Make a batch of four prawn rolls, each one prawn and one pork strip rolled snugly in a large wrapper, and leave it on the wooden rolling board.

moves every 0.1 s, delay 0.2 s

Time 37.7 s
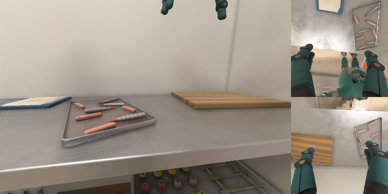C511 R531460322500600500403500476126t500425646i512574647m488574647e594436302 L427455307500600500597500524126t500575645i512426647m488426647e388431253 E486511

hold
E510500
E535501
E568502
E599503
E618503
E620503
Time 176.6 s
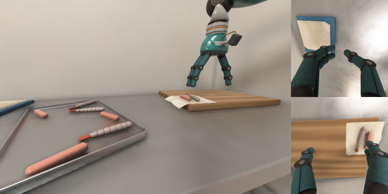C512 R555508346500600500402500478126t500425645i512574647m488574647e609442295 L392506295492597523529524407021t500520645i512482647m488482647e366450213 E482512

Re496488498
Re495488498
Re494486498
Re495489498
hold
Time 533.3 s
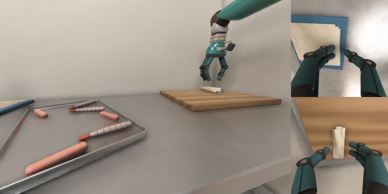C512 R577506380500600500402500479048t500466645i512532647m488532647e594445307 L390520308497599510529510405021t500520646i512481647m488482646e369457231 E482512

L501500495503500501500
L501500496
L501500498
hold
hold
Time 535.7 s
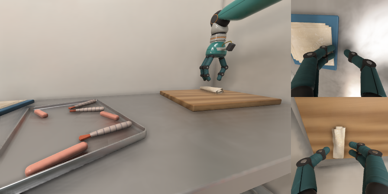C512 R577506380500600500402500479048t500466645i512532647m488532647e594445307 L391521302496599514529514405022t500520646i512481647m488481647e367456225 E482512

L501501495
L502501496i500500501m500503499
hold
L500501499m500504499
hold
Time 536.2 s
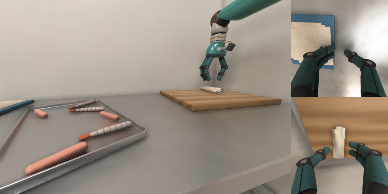C512 R577506380500600500402500479048t500466645i512532647m488532647e594445307 L392521300496599514529514405022t500520646i512482646m488480647e367455223 E482512

hold
L500499500500499500500
L501497501500497500500
L501496501500497500500
L501496501500498500500m500499500
L500498503
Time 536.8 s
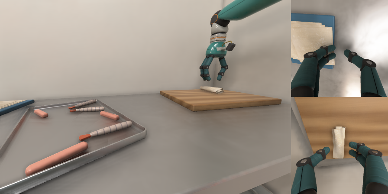C512 R577506380500600500402500479048t500466645i512532647m488532647e594445307 L392520300495599513532514406020t500520646i512482647m488483646e367455224 E482512

L499500505501499500500m500498500
L498501505m500499500
L498500505
L498500505501500500500
L498500504
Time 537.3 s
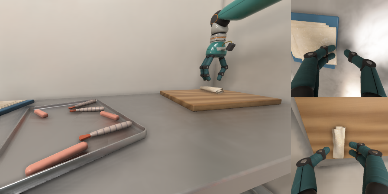C512 R577506380500600500402500479048t500466645i512532647m488532647e594445307 L392520302495599514533515407021t500520646i512482647m488482647e367455225 E482512

L499501503501500501500
L500503502
L500505501501500501500
L500504501
L500502500501500500500
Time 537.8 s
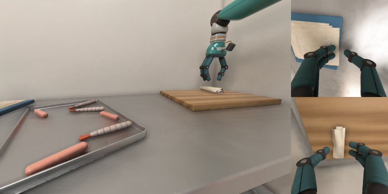C512 R577506380500600500402500479048t500466645i512532647m488532647e594445307 L391521304494599516533517407021t500520646i512482647m488482647e367456226 E482512

L500502500i500499500
hold
hold
L500502498
L500502496500500500500i500498500
L501502496501500500500
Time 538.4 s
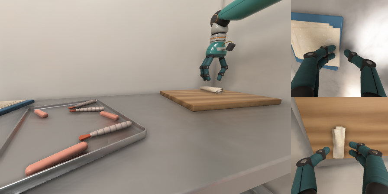C512 R577506380500600500402500479048t500466645i512532647m488532647e594445307 L391521304494598517533518407021t500520646i512482646m488482646e367456225 E482512

L501502496
L501502496501500501500
L502502495i500501500
L502502495500500500500
L502502496
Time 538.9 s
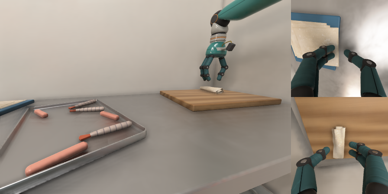C512 R577506380500600500402500479048t500466645i512532647m488532647e594445307 L392521302493598519533521408022t500520646i512480646m488480647e366455223 E482512

L501502497500500500500m500502500
Lm500503500
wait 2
L500500500t500498499i500501500m500503499
L500498500500498500500t500493498i500505499m500506498
L500496501500497500500t500498499i500501500m500502499
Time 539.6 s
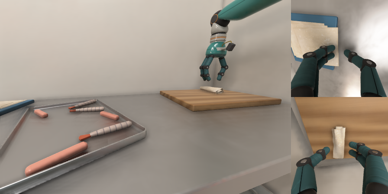C512 R577506380500600500402500479048t500466645i512532647m488532647e594445307 L392521301493598520533521408022t500520646i512481646m488480647e366455222 E482512

L500495502t500493498i500505499m500505499
L500498503500498500500t500500501i500501500m500501500
L500500504502498500500t500495499i500504499m500504499
L499501505502499501500t500504502i500498501m500498501
L498501504502499501500i500498501
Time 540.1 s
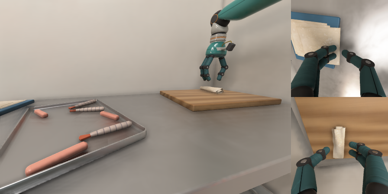C512 R577506380500600500402500479048t500466645i512532647m488532647e594445307 L392520302492598520537522410012t500514644i512485646m488485646e366455223 E482512

hold
hold
hold
L499501500501500501500
L499502500502500501500
L499503499502500501500
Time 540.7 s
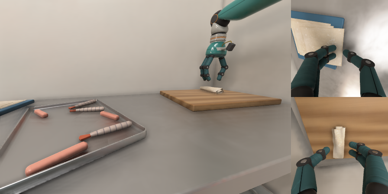C512 R577506380500600500402500479048t500466645i512532647m488532647e594445307 L392520304491597523537525411016t500517646i512484647m488484646e366455223 E482512

L500503499502500501500
L500503499
L500502499501500500500
L501501499501500500500
L501501498501500500500
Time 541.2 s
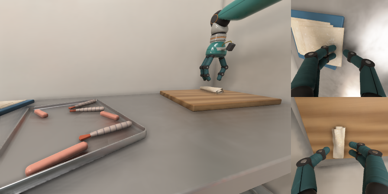C512 R577506380500600500402500479048t500466645i512532647m488532647e594445307 L392521303489596526537528411017t500517646i512484647m488484646e366456221 E482512

hold
hold
hold
L499501500503500502500i500502500
L500502500506499503500
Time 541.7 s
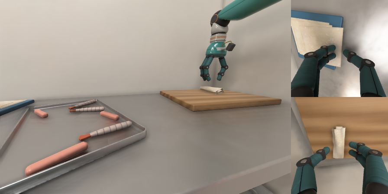C512 R577506380500600500402500479048t500466645i512532647m488532647e594445307 L392522303489596527537529412017t500517646i512483647m488484646e366455220 E482512

hold
hold
L500501500500500500500i500501499
hold
Lt500495500i500505500m500504500
Lm500505500
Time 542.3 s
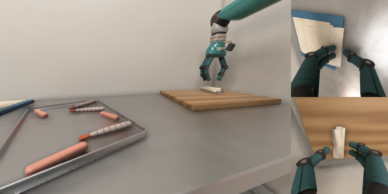C512 R577506380500600500402500479048t500466645i512532647m488532647e594445307 L392522303486594533537535414016t500517646i512484646m488484646e365455218 E482512

Lt500494500
L500501500t500494500i500506500m500505500
Lt500494500i500507500m500505500
Lt500494500i500507499m500506500
Lt500494500i500503499m500506500
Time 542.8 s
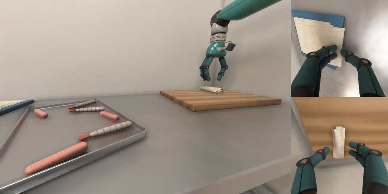C512 R577506380500600500402500479048t500466645i512532647m488532647e594445307 L392521303486593533537536414006t500510646i512486648m488487647e365455218 E482512

Lt500494499m500507499
L500502500t500498499i500504499m500504499
Lt500496498i500507498m500507497
L500501500t500495497i500508497m500509496
hold
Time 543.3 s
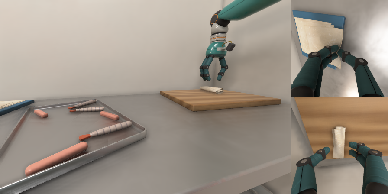C512 R577506380500600500402500479048t500466645i512532647m488532647e594445307 L391521303486593533537536414000t500503645i512491647m488490648e365455219 E482512

L501501500i500506498
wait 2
L500497501
L500493501
L499488502m500506498
L498485502499500500500
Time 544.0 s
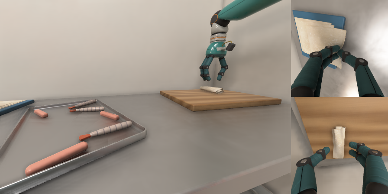C512 R577506380500600500402500479048t500466645i512532647m488532647e594445307 L392520303486594532537535414000t500503645i512493646m488492647e366455219 E482512

L498485502
L498485503499500499500
L498485504e502493503
L498484506499500499500
L497485506498500500500
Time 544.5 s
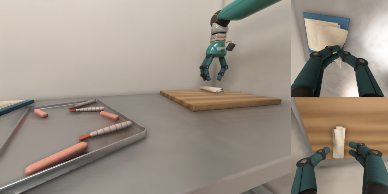C512 R577506380500600500402500479048t500466645i512532647m488532647e594444307 L391511305487594531537533413000t500503645i512493646m488493647e366452219 E482512

L498486505
L498485504499500500500
L499484504499500499500
L499484505
L499485504499501500500
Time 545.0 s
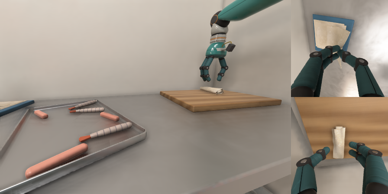C512 R577507380500600500402500479048t500466645i512532647m488532647e594445307 L390503307488595528538531413000t500503645i512493646m488493647e367451222 E482512

L499484504499501500500
L500484504
L500485504499500500500
L500484504499501500500
L500484504
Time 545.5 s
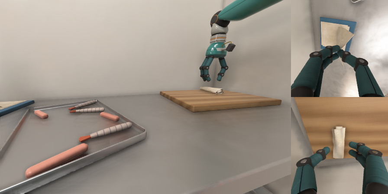C512 R577507380500600500402500479048t500466645i512532647m488532647e594445307 L389495310489596527537529412000t500503645i512493646m488493647e369449225 E482512

L500485504499501499500
L500487503
L500491502
L500496501
L500498500
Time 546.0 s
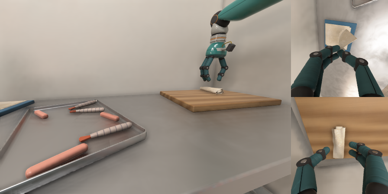C512 R577507380500600500402500479048t500466645i512532647m488532647e594445307 L389488311490596526536528411000t500503645i512493646m488493647e370448228 E482512

hold
hold
hold
hold
hold
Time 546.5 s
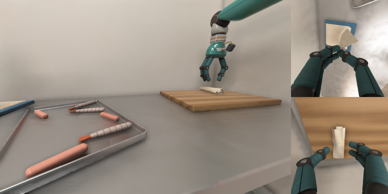C512 R577507380500600500402500479048t500466645i512532647m488532647e594445307 L389487311490596526536528411000t500503645i512493646m488493647e370448228 E482512

hold
hold
hold
hold
hold
